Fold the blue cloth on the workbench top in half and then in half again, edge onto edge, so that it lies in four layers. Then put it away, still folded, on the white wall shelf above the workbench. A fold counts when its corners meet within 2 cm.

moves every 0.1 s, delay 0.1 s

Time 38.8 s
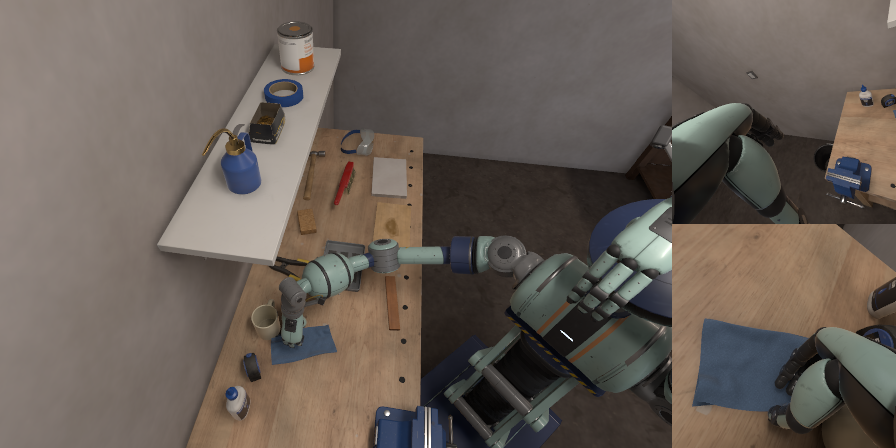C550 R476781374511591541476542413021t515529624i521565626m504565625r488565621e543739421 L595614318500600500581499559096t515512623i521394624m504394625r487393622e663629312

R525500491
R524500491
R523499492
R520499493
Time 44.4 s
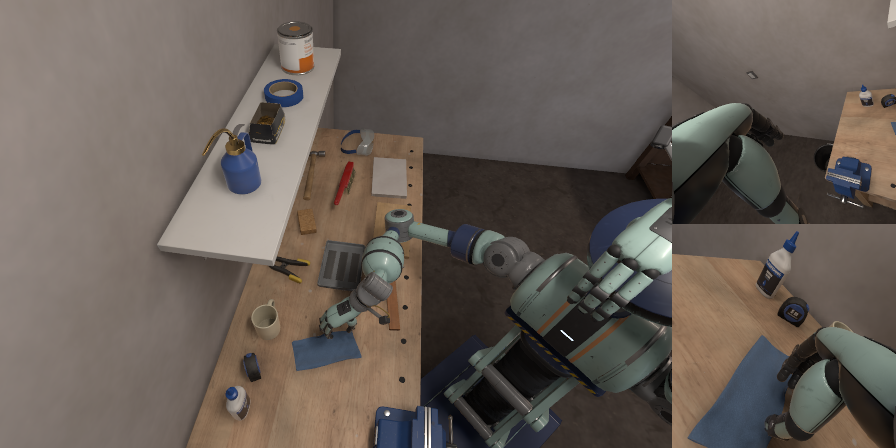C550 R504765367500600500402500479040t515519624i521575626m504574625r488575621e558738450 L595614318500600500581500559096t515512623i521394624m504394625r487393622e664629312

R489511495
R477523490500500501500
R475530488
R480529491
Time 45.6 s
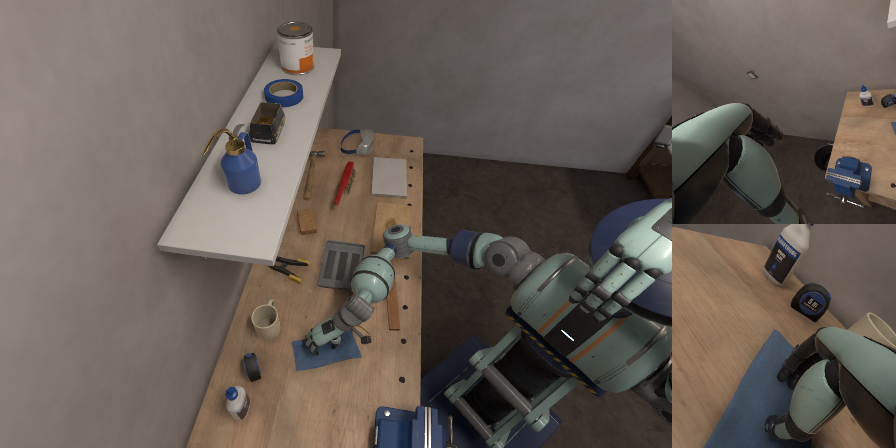C550 R492784362499600500402499479040t514519624i521575626m504574625r488575621e557749442 L595614318500600500581500559096t515512623i521394624m504394625r487393622e664629312

Rt501501500i500497499m500499500r500499500
Rt501505500i500495500m500495500r500495500
R501503502
Ri500496500m500495500r500496500
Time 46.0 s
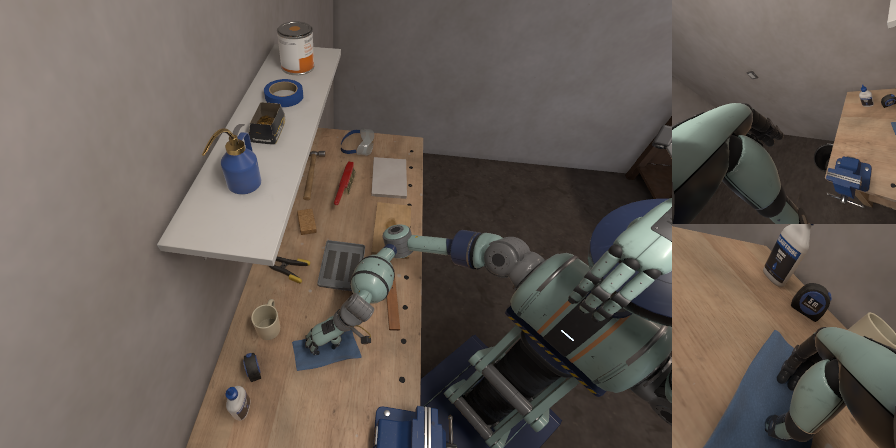C550 R493784362500600500402500479035t514520624i521570625m504570625r488571621e557749442 L595614318500600500581500559096t515512623i521394624m504394625r487393622e664629312

Rt501505500i500495500m500495500r500496500
R501503501t500505500i500495500m500495500r500496500
Ri500495500m500495500r500496500
Rt500506500i500495500m500495500r500496500
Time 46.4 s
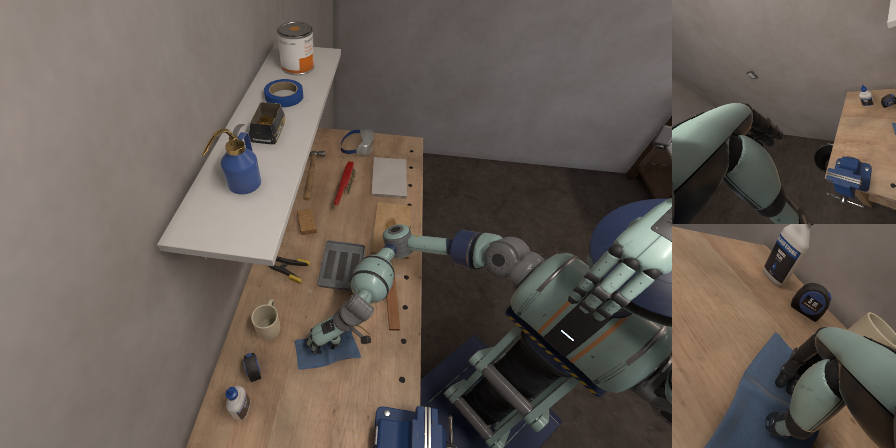C550 R492784362500600500402500479027t514522625i521565625m504564625r488566621e557749442 L595614318500600500581500559096t515512623i521394624m504394625r487393622e664629312

Rt501506500i500495500m500495500r500496500
Rt501507500i500495500m500495500r500496500
Rt501507500i500495500m500495500r500496500
Rt500507500i500495500m500495500r500496500
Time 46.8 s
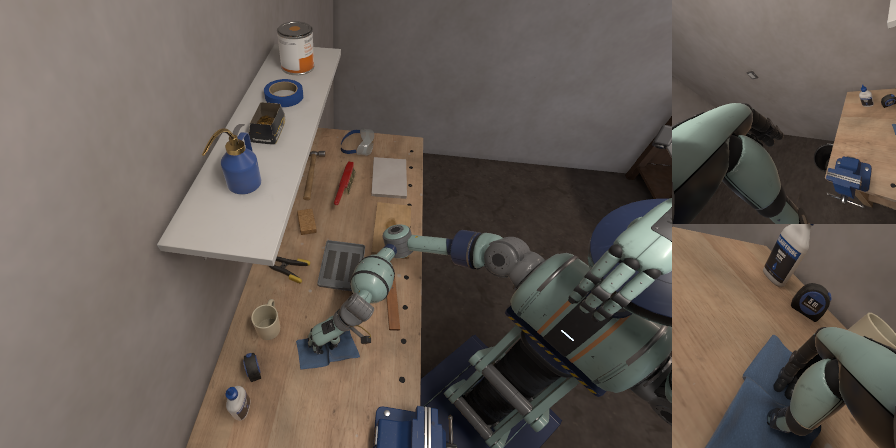C550 R492784362500600500402500479016t515527625i521559626m504558625r488561621e557749442 L595614318500600500581500559096t515512623i521394624m504394625r487393622e664629312

Rt500508500i500494500m500495500r500496500
Rt500508499i500494500m500495500r500496500
Rt501509499i500494500m500495500r500496500
Rt501508500i500494499m500494500r500496500
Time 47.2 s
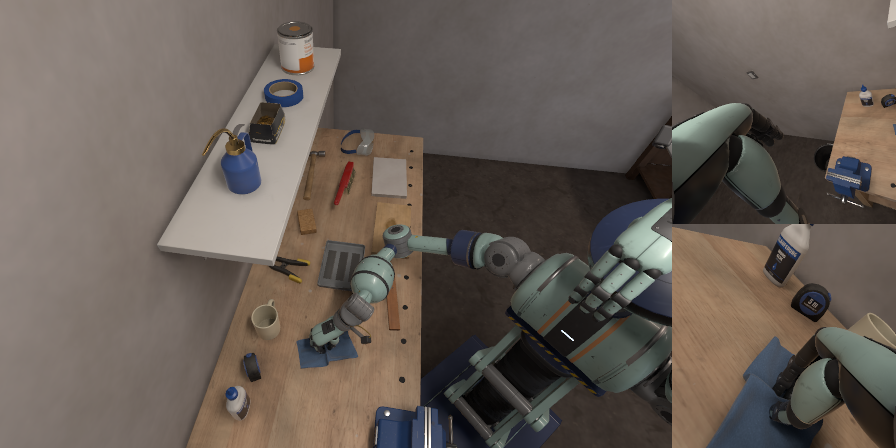C550 R492784362500600500402500479003t514534625i521552626m504552626r488556621e557749442 L595614318500600500581500559096t515512623i521394624m504394625r487393622e664629312

Rt501506500i500494499m500494500r500495500
Rt501509497i499493497m500497498r500494500
Rt503526489i498484493m501491495r500494500
Rt505538481i497477489m501488493
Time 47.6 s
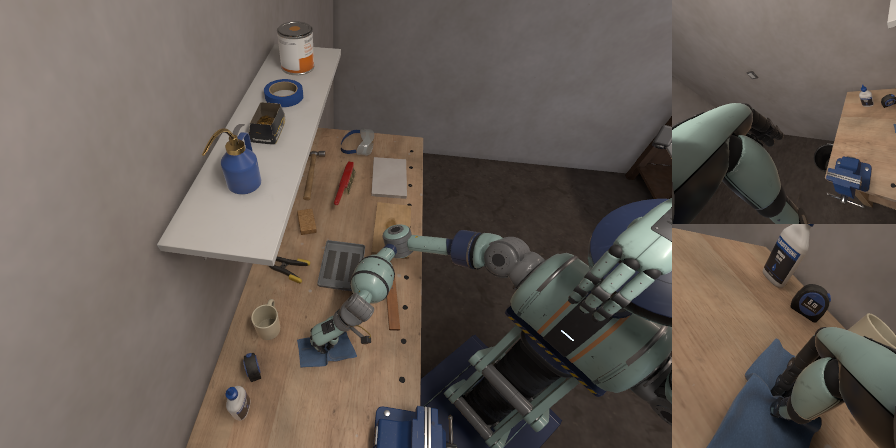C550 R492784362499600500402499479000t514536625i520551626m504550626r488549622e557749442 L595614318500600500581500559096t515512623i521394624m504394625r487393622e664629312

R502502502t506541478i498474487m501486493
R502496502
R502487501t506541478
R501475501
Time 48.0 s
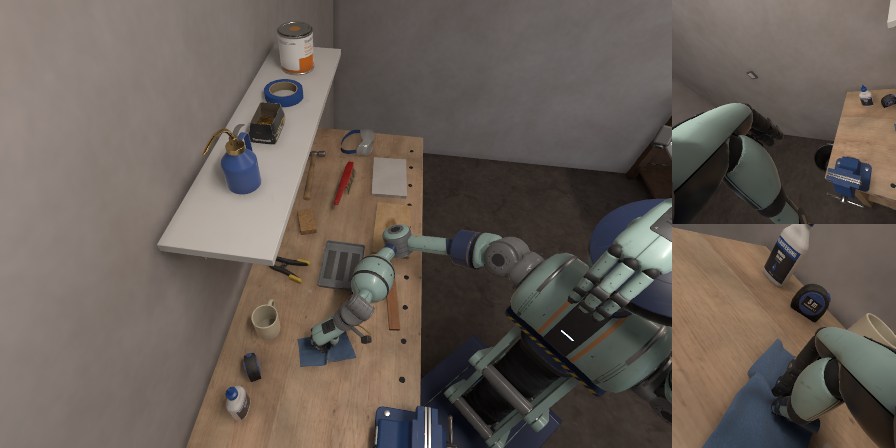C550 R493782362500600500402500479000t514537625i522550625m504549626r488547622e557749442 L595614318500600500581500559096t515512623i521394624m504394625r487393622e664629312

R502467502m501487492
R507465504501500498500
R513467505501500495500
R521473506502501491500
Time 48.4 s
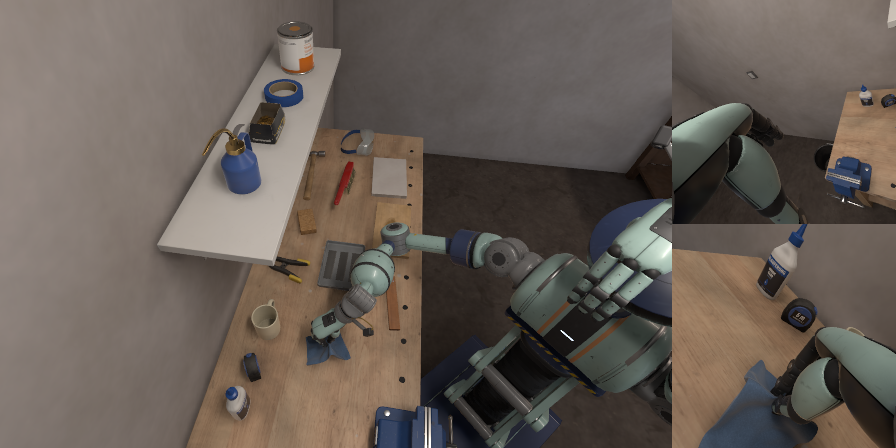C550 R495768363503600501402503479000t514538625i522550626m504549626r488547621e554744441 L595614318500600500581500559096t515512623i521394624m504394625r487393622e664629312

R528481507503500487500e490494488
R531486507503500485500e491495489
R531488508503500486500
R521492506502500490500
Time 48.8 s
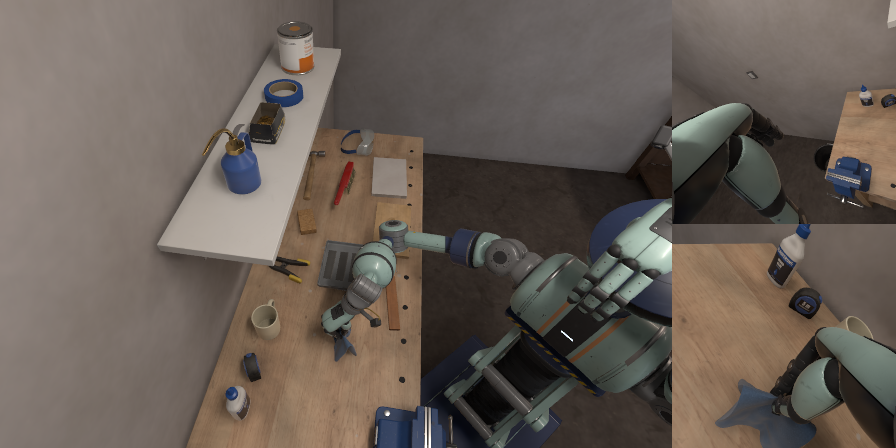C550 R508762365521598505405522479000t514538625i522550626m504549626r488547621e552741441 L595614318500600500581500559096t515512623i521394624m504394625r487393622e663629312

hold
hold
hold
hold
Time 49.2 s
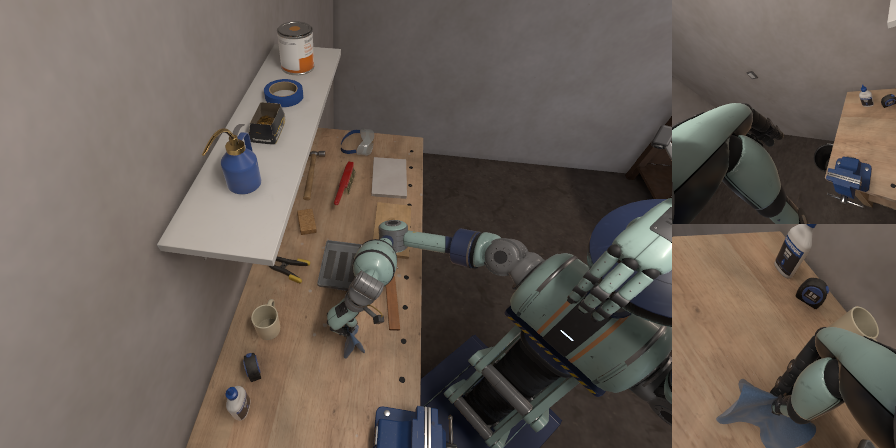C550 R509761366525597505406526479000t514538625i522550626m504549626r488547621e552740440 L595614318500600500581500559096t515512623i521394624m504394625r487393622e663629312

hold
hold
hold
hold
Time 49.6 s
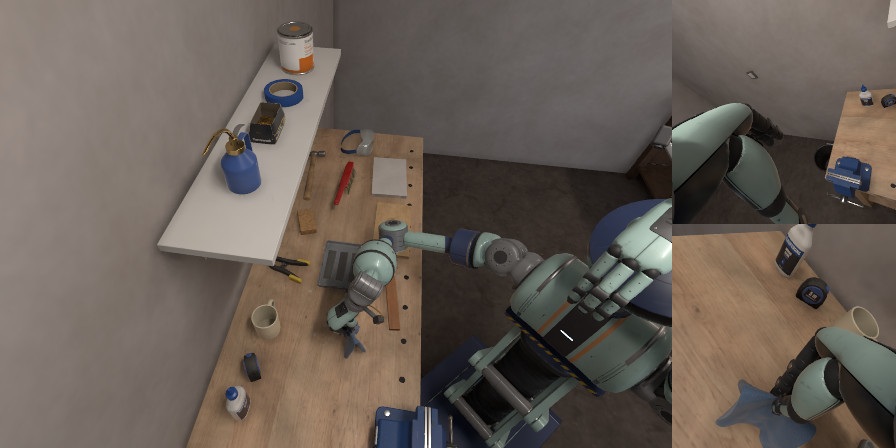C550 R509761366525597505406526479000t514538625i522550626m504549626r488547621e552740440 L595614318500600500581500559096t515512623i521394624m504394625r487393622e663629312

hold
hold
hold
hold
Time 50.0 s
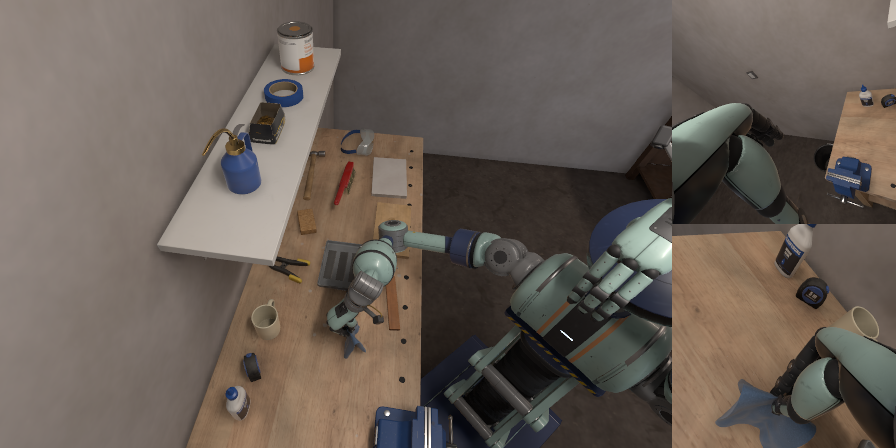C550 R509761366525597505406526479000t514538625i522550626m504549626r488547621e552740440 L595614318500600500581500559096t515512623i521394624m504394625r487393622e663629312

R493506499501500493500e491502482
R483512497503500487500e485500471
R478515496504500485500e483501464
R478516495503500486500e484500464
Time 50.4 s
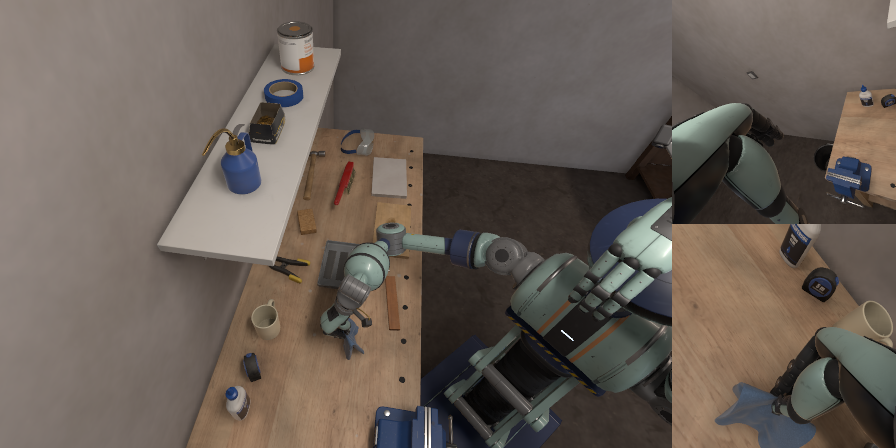C550 R504765365539592509410540481000t514538625i522550626m504549626r488547621e548740434 L595614318500600500581500559096t515512623i521394624m504394625r487393622e664629312

R480516496502500490500e486497469
R481515497501500495500e489498473
R481514497501500498500
R481513496500500500500
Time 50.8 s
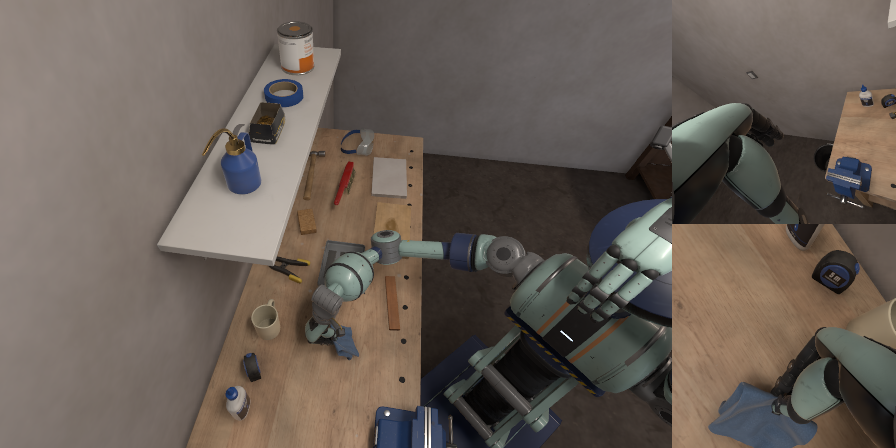C550 R495772363549586511416550482000t514538625i522550626m504549626r488547621e544739426 L595614318500600500581500559096t515512623i521394624m504394625r487393622e663629312

R480513496
R480513496
R479512496
R479510496
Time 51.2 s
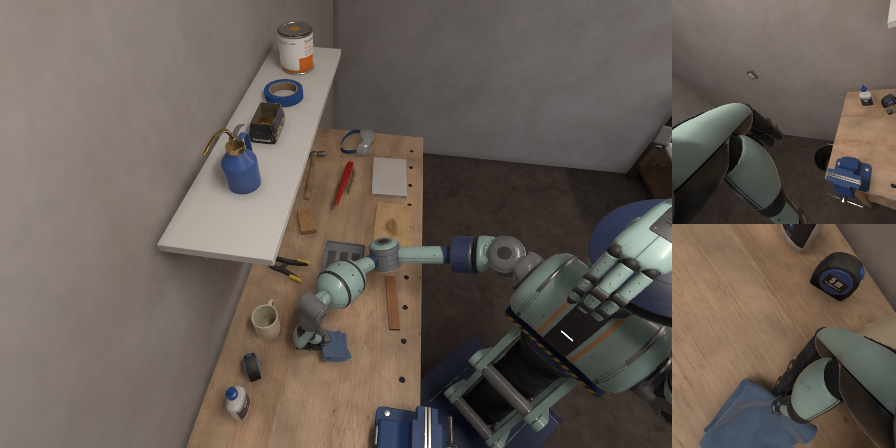C550 R486777361549587511415550481000t514538625i522550626m504549626r488547621e542739419 L594614318500600500581500559096t515512623i521394624m504394625r487393622e663629312

R482508496
R485506497
R492504499
R498501500
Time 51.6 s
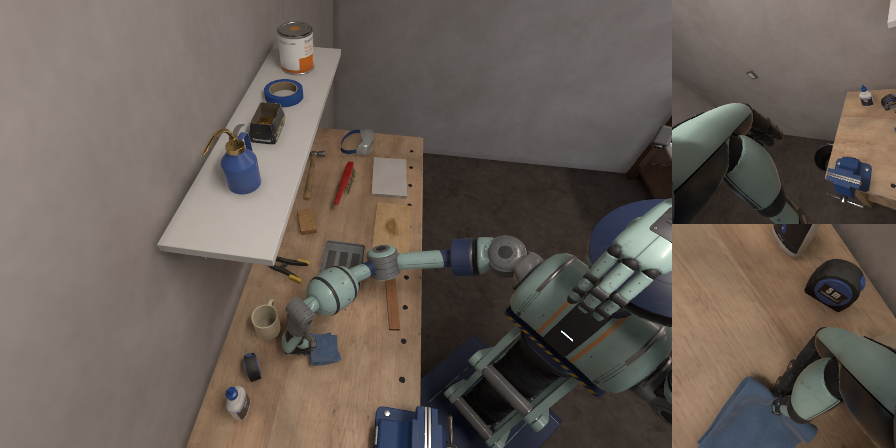C550 R479780359549587510415550481000t514538625i522550626m504549626r488547621e541739413 L595614318500600500581500559096t515512623i521394624m504394625r487393622e663629312

R501499501
hold
hold
hold
hold
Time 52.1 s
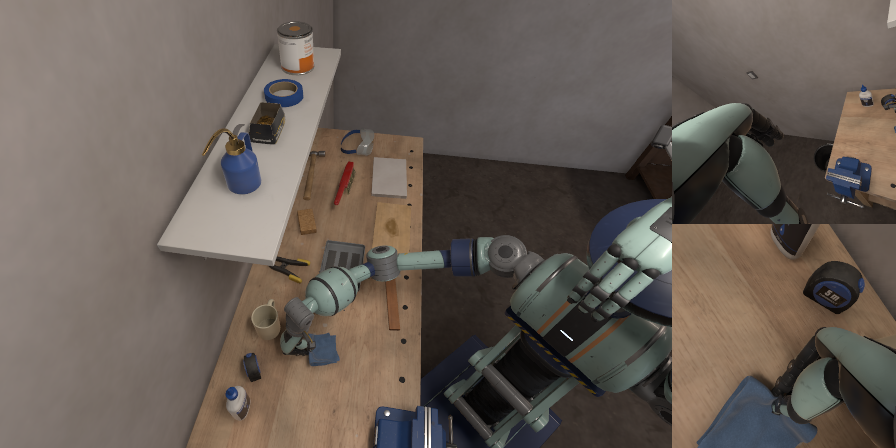C550 R479780359548587510415550481000t514538625i522550626m504549626r488547621e541739413 L595614318500600500581500559096t515512623i521394624m504394625r487393622e663629312

hold
hold
hold
hold
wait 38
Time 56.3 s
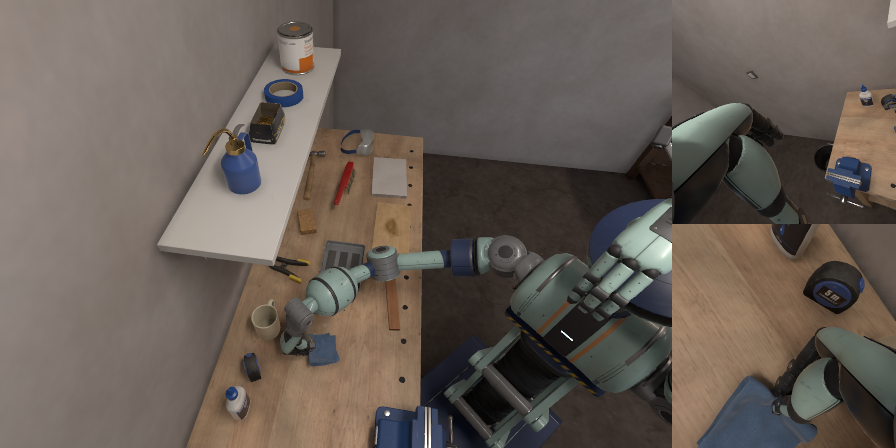C550 R479780359548587510415550482000t514538625i522550626m504549626r488547621e541739413 L595614318500600500581500559096t515512623i521394624m504394625r487393622e663629312

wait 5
R505490502498500506500
R509481502497500513500
R512476504496501516500
R515478504496501516500
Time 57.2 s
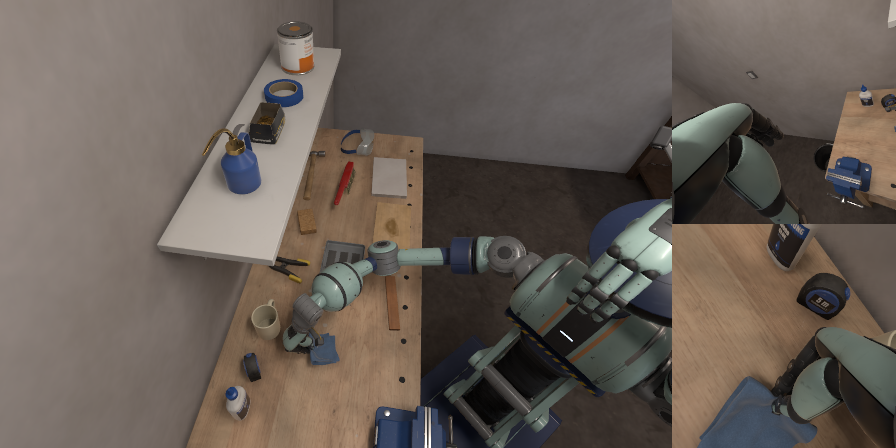C550 R481775360535593508409536480000t514538625i522550626m504549626r488547621e543739422 L595614318500600500581499559096t515512623i521394624m504394625r487393622e663629312

R518479505496500516500
R520482505496500515500
R519484505497500513500
R517488505497500511500
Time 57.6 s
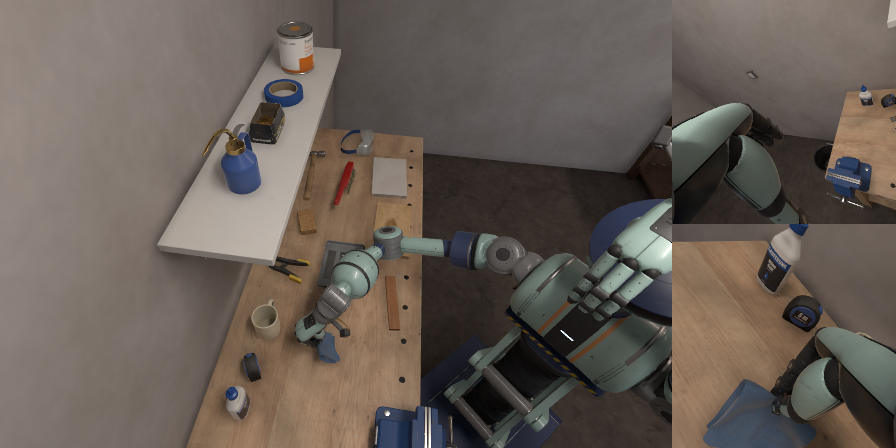C550 R487767361514599503403514479000t514538625i522550626m504549626r488547621e548738435 L595614318500600500581499559096t515512623i521394624m504394625r487393622e663629312

R505496502498500508500
R493504500498500505500
R486509497499500504500
R484511497499500505500
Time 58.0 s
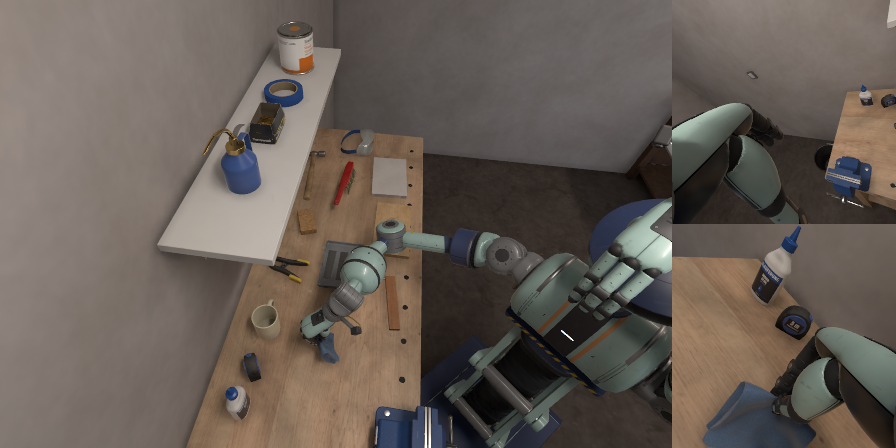C550 R485768361504600501402504479000t514538625i522550626m504549626r488547621e549739437 L595614318500600500581500559096t515512623i521394624m504394625r487393622e663629312

R485512497499500505500
R486513498498500506500
R487514498498500506500
R487514498499500506500
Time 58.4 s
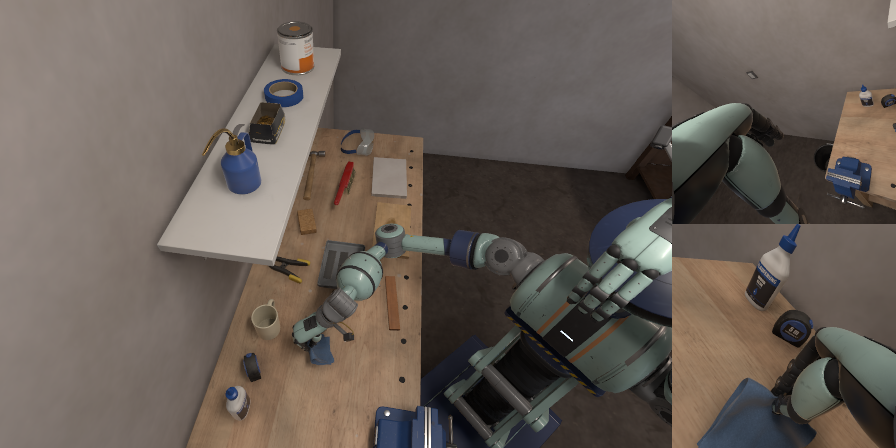C550 R478774359497600499402496479000t514538625i522550626m504549626r488547621e550742436 L595614318500600500581500559096t515512623i521394624m504394625r487393622e663629312

R486514498499500506500
R486513497498500506500
R486511498498500506500e496508485
R487508498499500505500e495506484
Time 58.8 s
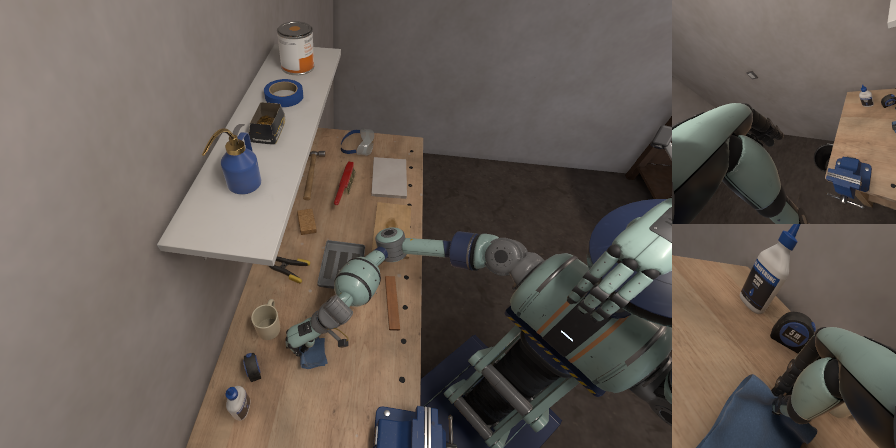C550 R472779358489599497403488479000t514538625i522550626m504549626r488547621e550744434 L595614318500600500581500559096t515512623i521394624m504394625r487393622e663629312

R492503499
hold
hold
hold
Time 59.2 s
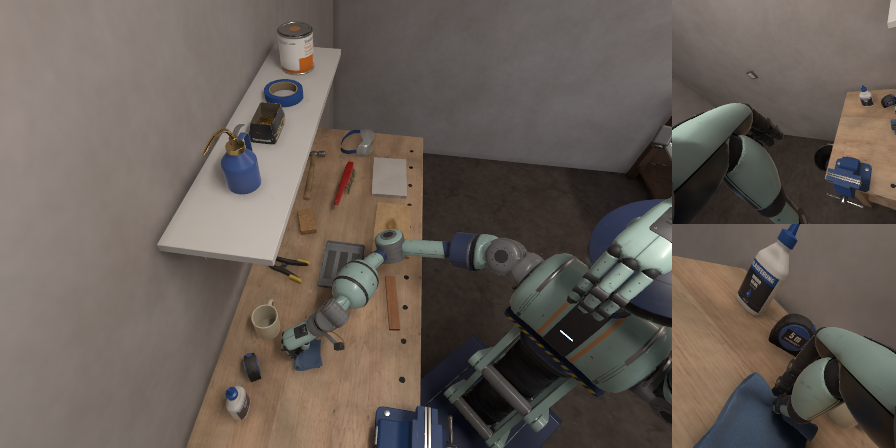C550 R469780357486599497403486479000t514538625i522550626m504549626r488547621e549745433 L595614318500600500581500559096t515512623i521394624m504394625r487393622e663629312

hold
hold
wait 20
R508488503500501499500
R516477504500501498500
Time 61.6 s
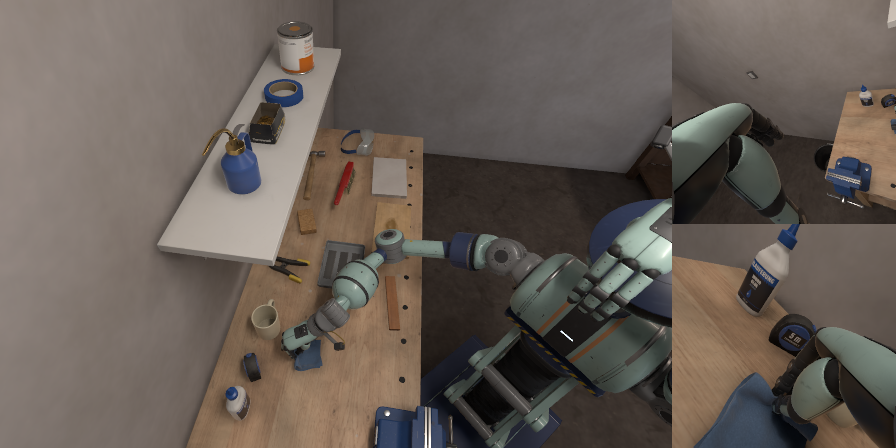C550 R470779357487599497403487479000t514538625i522550626m504549626r488547621e549744433 L595614318500600500581500559096t515512623i521394624m504394625r487393622e663629312

R522467506500500497500
R526463507501500495500
R527456508501502495500
R528452507501504496500
